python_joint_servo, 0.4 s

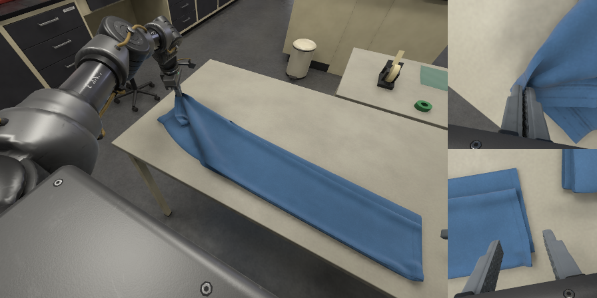R joints 110 55 -120 123 -66 -11 -25, 484 -363 141, 26 -1 -97, 0 -100 1, 50. L joints 90 35 -133 31 -53 34 -142, 661 576 73, 17 1 -99, -88 -45 -16, 3. Torso joints 737. Base. Head 30 52. Camera 116 37 626, 53 31 -79, 50 -87 0
right.servo_j([1.917, 0.957, -2.098, 2.141, -1.158, -0.201, -0.442])
right.gripper.move(0.050)
left.servo_j([1.577, 0.619, -2.323, 0.545, -0.923, 0.589, -2.486])
left.gripper.move(0.003)
torso.move(0.737)
base.move(0.000, 0.000, 0.000)
head.move(0.523, 0.906)

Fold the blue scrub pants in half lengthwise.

left.servo_j([1.528, 0.566, -2.473, 0.450, -0.798, 0.673, -2.612])
